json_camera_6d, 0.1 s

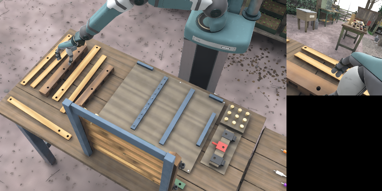R -428 -190 1674, -20 79 58, -87 -41 26, 58, tips 15 10 124, 21 83 126, 4 83 125. Base. Camera 1397, 0 -53 -85
{"arm": {"position": [-0.428, -0.190, 1.674], "rotation": [-0.446, 0.455, -0.771, -0.872, -0.414, 0.260], "gripper": 0.058, "thumb": [0.015, 0.010, 0.124], "index": [0.021, 0.083, 0.126], "middle": [0.004, 0.083, 0.125]}, "base": [0.000, 0.000, 0.000]}

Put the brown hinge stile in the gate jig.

{"arm": {"position": [-0.430, -0.178, 1.693], "rotation": [-0.445, 0.455, -0.771, -0.873, -0.412, 0.261], "gripper": 0.058, "thumb": [0.015, 0.010, 0.124], "index": [0.021, 0.083, 0.126], "middle": [0.004, 0.083, 0.125]}, "base": [0.000, 0.000, 0.000]}
